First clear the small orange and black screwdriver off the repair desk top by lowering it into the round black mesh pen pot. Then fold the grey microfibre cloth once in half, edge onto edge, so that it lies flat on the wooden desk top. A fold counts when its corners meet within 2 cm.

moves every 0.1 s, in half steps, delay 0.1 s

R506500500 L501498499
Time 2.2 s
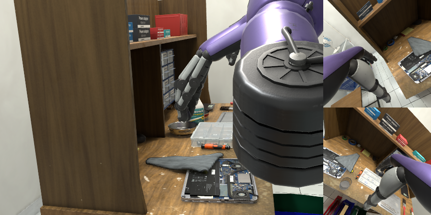C512 R595533605500600500403500526168t526482716i537682718m507683719r478684713l451681680e729526611 L538547450500600500597500475168t526518716i537318718m507317719r478316713l451319680e538519337

Ri499500500m500497500
Ri496500500m500466497r500482502l500496502
Ri493500499m501423474r501428488l503461511
Ri492500499m503407433r503398448l510407492
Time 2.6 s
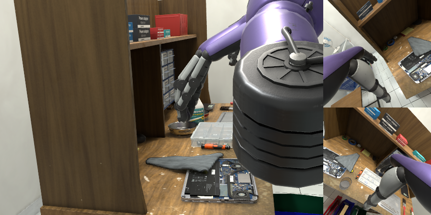C512 R595533605500600500403500525163t526482716i534682718m507659718r478671714l451677682e729526611 L538547450500600500597500475168t526518716i537318718m507317719r478316713l451319680e538519336

Ri494501499m503435426r504416408l513396443
Rm503474449r503463422l509436421
Ri499500500r501494460l502484440
Rm501499490l500501478
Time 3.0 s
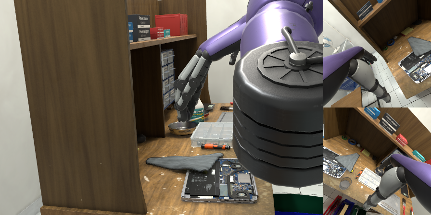C512 R595533605500600500403500526122t526481716i527683717m511576639r482570622l463565620e729526611 L538547450500600500597500475168t526518716i537318718m507317719r478316713l451319680e538519336

Rm500500492r501500497l500503493
Rl501501495
Rl501500497
Rl501500498
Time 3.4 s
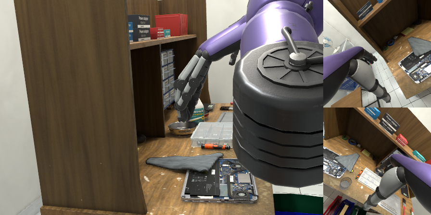C512 R595533605500600500403500525122t526481716i527683717m511576630r483570616l463568606e729526611 L538547450500600500597500475168t526518716i537318718m507317719r478316713l451319680e538519336

hold
hold
hold
hold
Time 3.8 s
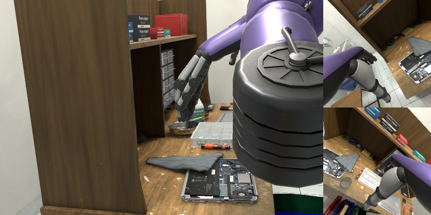C512 R595533605500600500403500525122t526481716i527683717m511576630r483570616l463568605e729526611 L538547450500600500597500475168t526518716i537318718m507317719r478316713l451319680e538519336

R504500499
R504502499500502500500
R503504497
R501504499499502499500
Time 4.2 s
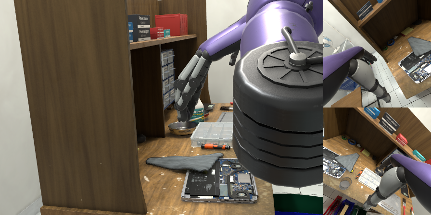C512 R595533605500600500404500527122t526481716i527683717m511576630r483570616l463568605e729527611 L538547451500600500597500475168t526518716i537318718m507317719r478316713l451319680e538519336

R503506500497502500500
R503506500497502500500
R504510499499502499500
R504510499497504497500e499464501 Le500510497
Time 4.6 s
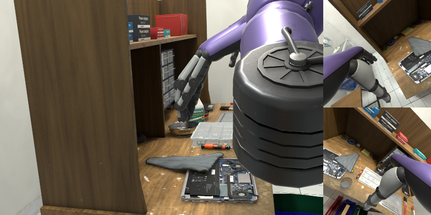C512 R595535605501600498404501528122t526481716i527683717m511576630r483570616l463568605e729528611 L538547451500600500597500475168t526518716i537318718m507317719r478316713l451319680e538519336

R503510497496504499500
R503510500497504500500
R504516499497504497500
R503514494497504497500e504456501 L504498499
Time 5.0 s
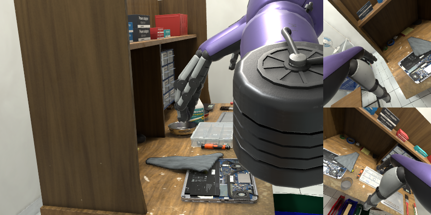C512 R595538605502600496405503531122t526481716i527683717m511576630r483570616l463568605e727530611 L538547451500600500597500475168t526518716i537318718m507317719r478316713l451319680e538519336

R503514494497504497500e504458501
R503516497499504499500e504462501
R503518497497504497500e503464503
R500518494496506499500
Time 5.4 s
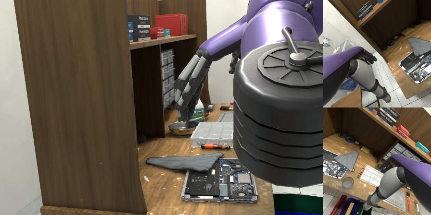C512 R594541605504600493406506535122t526481716i527683717m511576630r483570616l463568605e726532611 L539547450500600500597500475168t526518716i537318718m507317719r478316713l451319680e538519336

R500518494496506499500e510456501
R504520493497504497500e507458501
R504520493497506497500e497472503
R498524493497506497500e489486503
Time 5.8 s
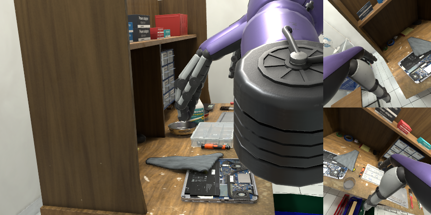C512 R593545604506599490408509539122t526481716i527683717m511576630r483570616l463568605e724534611 L539546450500600500597500475168t526518716i537318718m507317719r478316713l451319680e538519336

R498526493496506496500e487488504
R501520493497506497500e483492503
R504520493497508497500e477506503
R499520496496508499500e476508502
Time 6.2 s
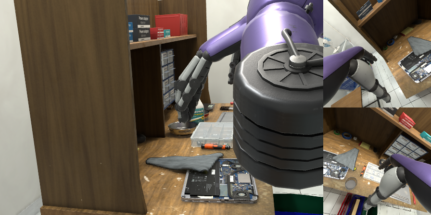C512 R591550602508599486411513544122t526481716i527682717m511576630r483570616l463568605e722534612 L538547450500600500597500475168t526518716i537318718m507317719r478316713l451319680e538520337

R500526494494506497500e479500502
R497520494497508500500e494470503
R494520492497508500500e483482503
R490516490499508501500e463522503
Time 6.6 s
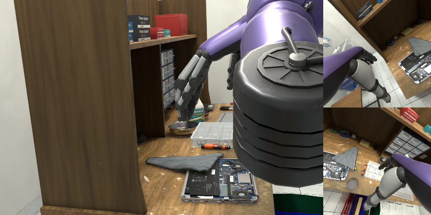C512 R590555601512598483414518548122t526481716i527682717m511576630r483570616l463568605e723528612 L539547450500600500597500475168t526518716i537318718m507317719r478316713l451319680e538519336

R487516487499508501500e449542504
R488520486497508500500e443546504
R487516487499506499500e446538504
R488514486499506499500e442538502
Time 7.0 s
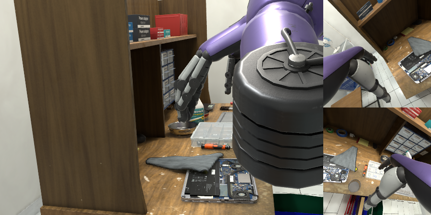C512 R586559598511597480418520553122t526481716i527682717m511576630r483570616l463568605e720528612 L538547450500600500597500475168t526518716i537318718m507317719r478316713l451319680e538519337

R487514487499506499500e445532502
R488516489500508497500e445526502
R488516486500508497500e448524502
R486512486501506499500e446522501
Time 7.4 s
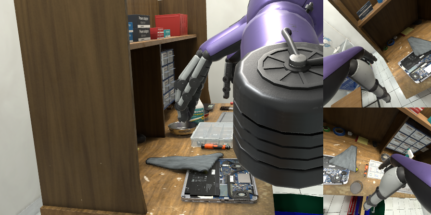C512 R583562595513597479421523557122t526481716i527682717m511576630r483570616l463568605e715530613 L538547450500600500597500475168t526518716i537318718m507317719r478316713l451319680e538519337

R487510487501506499500e449518501
R488510489500506497500e449512501
R488512489501506496500e449510501
R486510489503508497500e449508501
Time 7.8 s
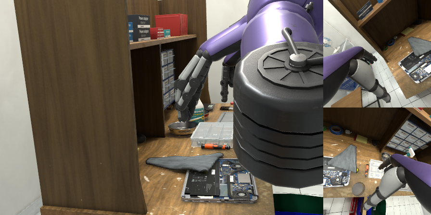C512 R580565593515597479425525561122t526481716i527682717m511576630r483570616l463568605e709530613 L538547450500600500597500475168t526518716i537318718m507317719r478316713l451319680e538519337

R487506487504508499500e448506500
R488504489504506499500e450504499
R490504490504506499500e456502499
R490506490504506499500e452500498
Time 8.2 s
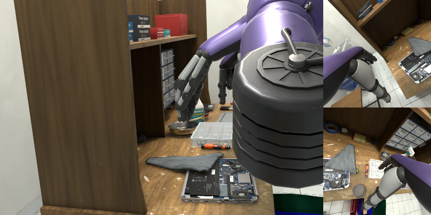C512 R577567591516597481429525566122t526481716i527682717m511576630r483570616l463568605e704528613 L538547450500600500597500475168t526518716i537318718m507317719r478316713l451319680e538519337

R489504492504506499500e452498498
R490502493504506499500e455496498
R491500494504508499500e458494498
R491498494504508499500e458490498
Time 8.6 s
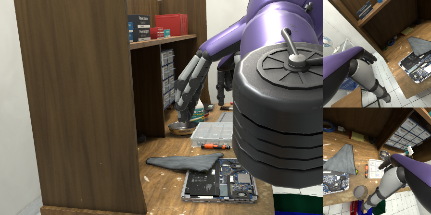C512 R574568589517597483433524571122t526481716i527682717m511576630r483570616l463568605e699526613 L538547450500600500597500475168t526518716i537318718m507317719r478316713l451319680e538519337

R491500494504506499500e453492497
R491500497507506498500e456490497
R494498500507506498500e459488496
R494494500506506500500e462488496
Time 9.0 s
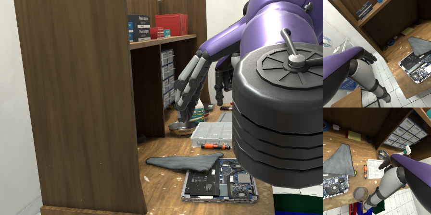C512 R572569589517597486438522575122t526481716i527682717m511576630r483570616l463568605e695523613 L538547451500600500597500475168t526518716i537318718m507317719r478316713l451319680e538519337

R494494500506506500500e462488496
R494496500508508500500e462488496
R496496501508506500500e463486495
R497492503506506500500
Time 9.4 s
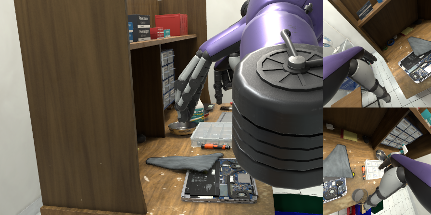C512 R570569589517598490443518580122t526481716i527682717m511576630r483570616l463568605e692519612 L538547450500600500597500475168t526518716i537318718m507317719r478316713l451319680e538520337

R500492503506506500500e466482495
R500498503507506498500e467484496
R496494504507506498500
R499490504506506500500e466486495
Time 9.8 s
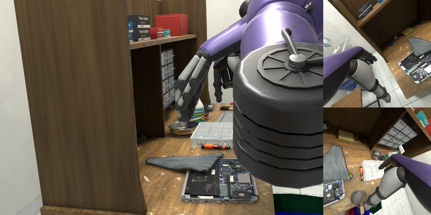C512 R569568591517598494447515583122t526481716i527682717m511576630r483570616l463568605e689515612 L538547450500600500597500475168t526518716i537318718m507317719r478316713l451319680e538519337

R500490506506504500500e473482496
R503490506506504500500e470484496
R501496504506506500500e470486493 Le498512493
R499494504506506500500
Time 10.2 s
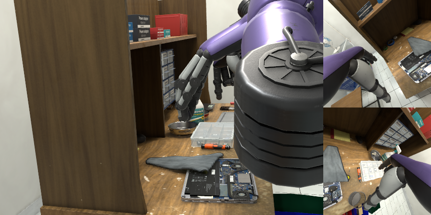C512 R569566592517598497450511586122t526481716i527682717m511576630r483570616l463568605e688512611 L538547450500600500597500475168t526518716i537318718m507317719r478316713l451319680e538519337

R501492504506504500500e470486493
R501490504504502501500e474488495
R501492504504504501500e474490495
R501494504e470490493
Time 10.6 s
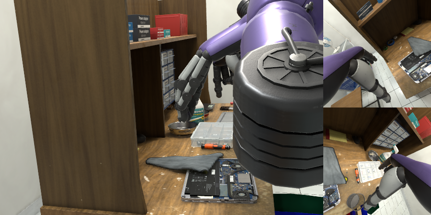C512 R569565594516599500453508588122t526481716i527682717m511576630r483570616l463568605e687509611 L538547450500600500597500475168t526518716i537318718m507317719r478316713l451319680e538519336

R501494504503502500500e470490493
R501494504503502500500e470490493
R503494503503502500500e470490493
R503496503503502500500
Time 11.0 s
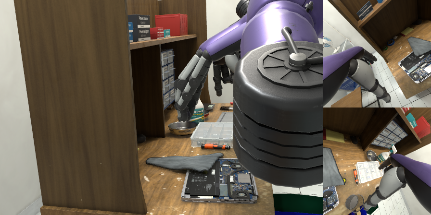C512 R569564595517599501455506589122t526481716i527682717m511576630r483570616l463568605e686507611 L538547450500600500597500475168t526518716i537318718m507317719r478316713l451319680e538519336

R503496503
R503498500501502501500
R503496500
hold
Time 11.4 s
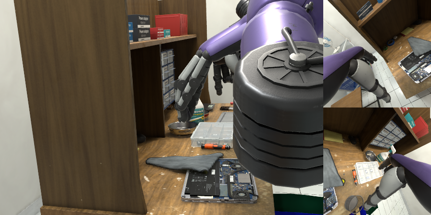C512 R568564595516599502456505590122t526481716i527682717m511576630r483570616l463568605e686506611 L538547450500600500597500475168t526518716i537318718m507317719r478316713l451319680e538519336

hold
hold
hold
hold
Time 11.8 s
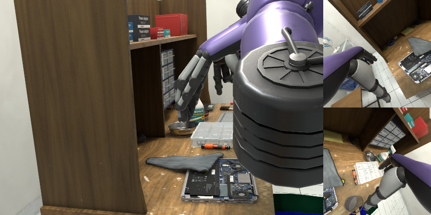C512 R569564595516599503456505590122t526481716i527682717m511576630r483570616l463568605e686506611 L538547450500600500597500475168t526518716i537318718m507317719r478316713l451319680e538519336

R504496499
hold
hold
hold
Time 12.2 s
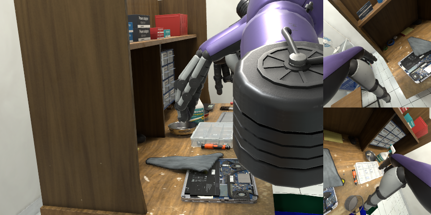C512 R569563595516599503456505590122t526481716i527682717m511576630r483570616l463568605e686506611 L538547450500600500597500475168t526518716i537318718m507317719r478316713l451319680e538519336

hold
hold
R503498497
hold
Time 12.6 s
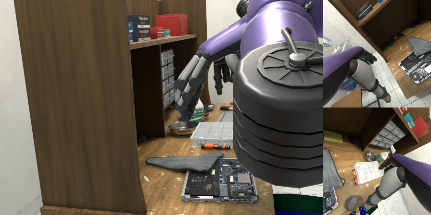C512 R569563595516599502456505590122t526481716i527682717m511576630r483570616l463568605e686506611 L538547450500600500597500475168t526518716i537318718m507317719r478316713l451319680e538519336

hold
R503498500
hold
hold
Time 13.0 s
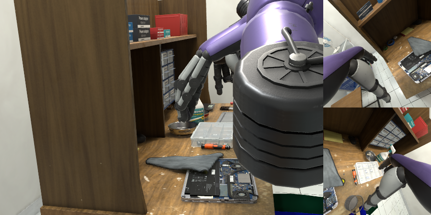C512 R569563595516599503456505590122t526481716i527682717m511576630r483570616l463568605e686506611 L538547450500600500597500475168t526518716i537318718m507317719r478316713l451319680e538519336

hold
R487516493503514497500t500504501i500489502
R470534488504528496500t500511501i500481502
R460546484506534491500t500511501i500483501e385492472
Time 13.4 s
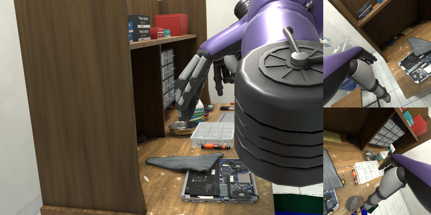C512 R567566595517599502463505593115t526484717i527675719m511576630r483570616l463568605e683506610 L539547451500600500597500475168t526518716i537318718m507317719r478316713l451319680e538519336

R462544485506532491500t500513500i500488500e383484465
R464540485507532493500t500512500i500488500e388480461
R466538486506532494500t500513500i500487500e392478457
R466542486506532494500t500513500i500487500e397480454
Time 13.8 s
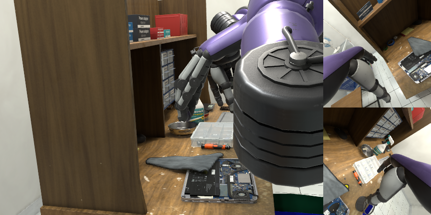C512 R559576591523597499488504599088t527501718i527655719m511576630r483570616l463568605e664503604 L539547450500600500597500475168t526518716i537318718m507317719r478316713l451319680e538519336

R466544489507530496500t500512500i500488500e399482449
R470546493506522497500t500512500i500488500e409482451
R472550495504514499500t500511500i500488500e423480453
R476556499503506503500t500511500i500488500e438482460
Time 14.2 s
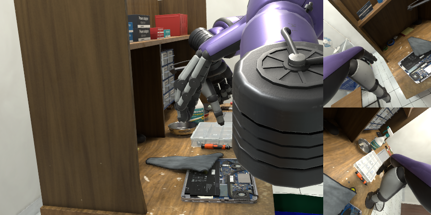C512 R552586589527596497510501600064t527517718i527639719m511576630r483570616l463568605e647498596 L538547450500600500597500475168t526518716i537318718m507317719r478316713l451319680e538519337

R477560503t500511500i500488500e451498470
R480562506t499510500i499488500e456518477
R483558506t499510500i499489500
R492536500t500510500i500488500
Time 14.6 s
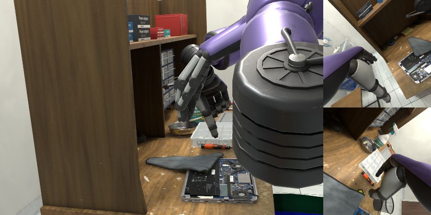C512 R547600590528596497512500599043t526530718i526624720m511576630r483570616l463568605e639495590 L538547450500600500597500475168t526518716i537318718m507317719r478316713l451319680e538519337

R499512499t500510500i500494500
Rt501512500i500495500
Rt500502500i499498500
Rt500509498i501488497m499500498r500501497l500500498
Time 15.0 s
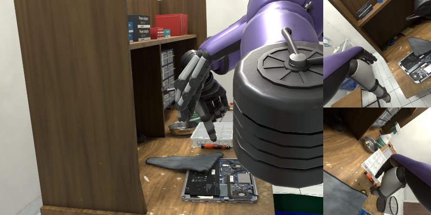C512 R546603590526596498511499599026t526544718i527616720m511576629r483570616l463568605e638498590 L539547450500600500597500475168t526518716i537318718m507317719r478316713l451319680e538519336

Rt500504500i500498500m499500501r500500499l500500499
Ri500501500
Rt500501501i500504501m499501502
R501502501t500503499i501496499m499501500
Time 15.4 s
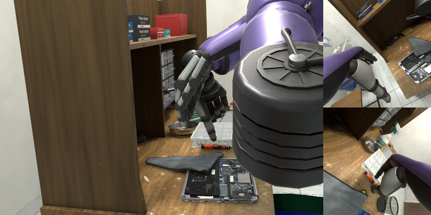C512 R546603590526597497511500599020t526548717i527613719m510576630r483570615l463568604e638498590 L538547450500600500597500475168t526518716i537318718m507317719r478316713l451319680e538519336

R503522508t500502500i501500500
R505542515t500507499i501495499m499500498r499501499l501500499
R504544513t501512497i502489497m499499494r500500495l501501496
R503530506500500500500t501515496i503486496r500500495l501501495
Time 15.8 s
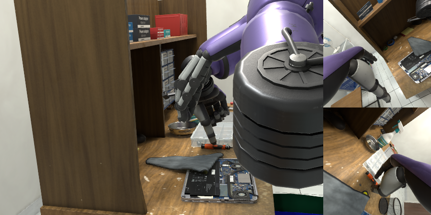C512 R546609593526596497511500599013t527553717i529609719m509576629r483570614l463568603e638500591 L538547450500600500597500475168t526518716i537318718m507317719r478316713l451319680e538519336

R501508499t499494502i500507502m498500503r500500502l500500502
R500496497t499489503i499513503m498500504r500500504l500500503
R500496500m498500504l500500503
R501500499m498500501r500500502l501499501
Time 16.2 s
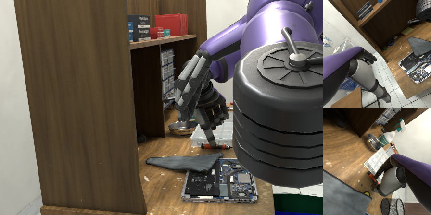C512 R546612593526596497511500599015t526552717i531611719m508576629r483570614l463569603e637502591 L538547450500600500597500475168t526518716i537318718m507317719r478316713l451319680e538519336

Ri500502500
hold
Rm498500500
R503500500i500501500
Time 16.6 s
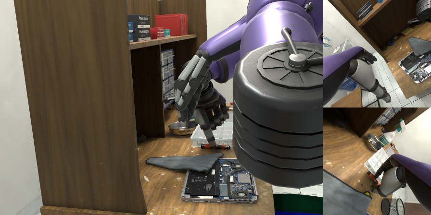C512 R546612593526596497511500599018t526550717i532612719m506576630r483570616l463568604e637502591 L538547450500600500597500475168t526518716i537318718m507317719r478316713l451319680e538519336

Rm497500500
R503504500i499502500m497500500
R503506500i498502501m497500500
Ri497503501
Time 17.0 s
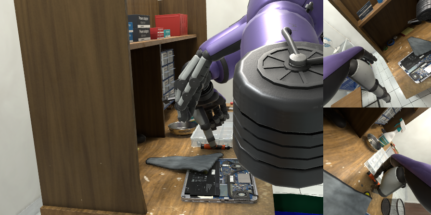C512 R546612593526596498511499599018t526550717i533612719m505576630r483570616l463568604e637503591 L538547450500600500597500475168t526518716i537318718m507317719r478316713l451319680e538519336

Ri496503501
hold
R503502497i495502500
Ri494502499
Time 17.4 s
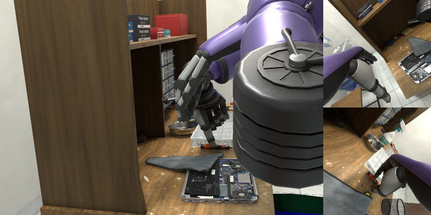C512 R546612593526596498511499599018t526550717i533613720m504576630r483570616l463568604e637503591 L538547450500600500597500475168t526518716i537318718m507317719r478316713l451319680e538519336

Ri493501499
Ri493501499
Ri499502500
R503498500
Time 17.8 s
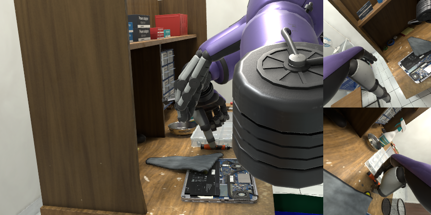C512 R546613593526596497511500599018t526550717i531612719m505576630r483570616l463568604e637503591 L538547450500600500597500475168t526518716i537318718m507317719r478316713l451319680e538519336

R503502500i502501500
R503504500
Rm498500500
R503502500i497503500
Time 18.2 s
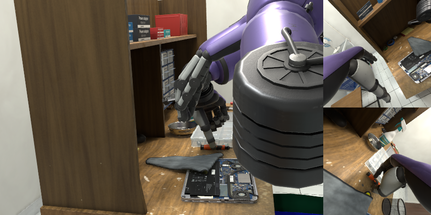C512 R546613593526596497511500599017t526550717i535611719m504576630r483570616l463568604e637503591 L538547450500600500597500475168t526518716i537318718m507317719r478316713l451319680e538519336

Ri496504500
Ri495504501
Ri494505501
Ri493505501
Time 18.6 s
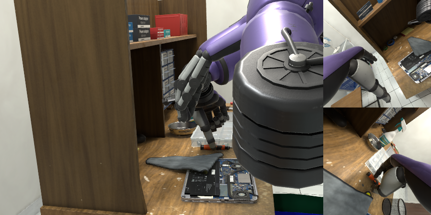C512 R546614593526596498511500599018t526550717i534612719m504576630r483570616l463568604e637503591 L538547450500600500597500475168t526518716i537318718m507317719r478316713l451319680e538519336

Ri493503500
Ri493503500
Ri492502500
hold
R501500493i491502499
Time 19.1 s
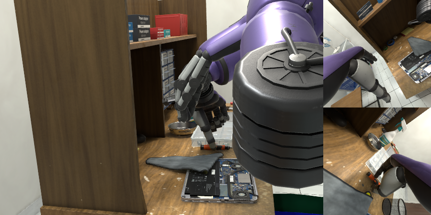C512 R546614593526596497511500599018t526550717i532614720m504575629r483570616l463568604e637503591 L538547450500600500597500475168t526518716i537318718m507317719r478316713l451319680e538519336

R500500486
R495500476
R494500469
R494502466
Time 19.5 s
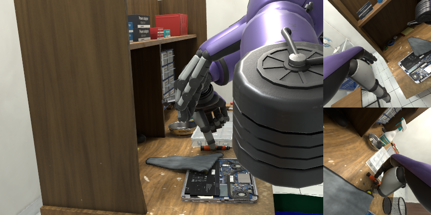C512 R545614590526597497511500599018t526550717i530614720m505575629r483570616l463568604e636504590 L538547450500600500597500475168t526518716i537318718m507317719r478316713l451319680e538519336

R494504469
R495504476
R498502484
Ri491501499m499502501
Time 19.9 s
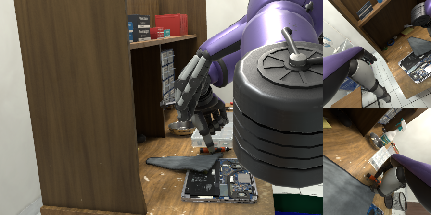C512 R543615584526597498511499599018t526550717i530614720m505575629r483570616l463568604e632504588 L538547450500600500597500475168t526518716i537318718m507317719r478316713l451319680e538519337

Ri490501499m500502501
R503502500i489501500m501502502
Ri490500500
Ri491497499m500502503
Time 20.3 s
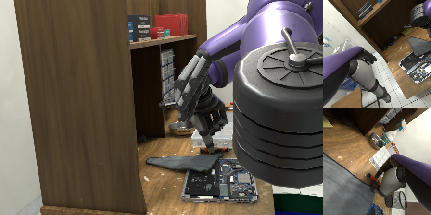C512 R543615583526596498511499599019t526550717i527617720m507574627r483570616l463568604e632505587 L538547450500600500597500475168t526518716i537318718m507317719r478316713l451319680e538519336

Ri500494499m500502502
R500496503i502493498
R490496516503492500500m500502502
R482498527506484500500
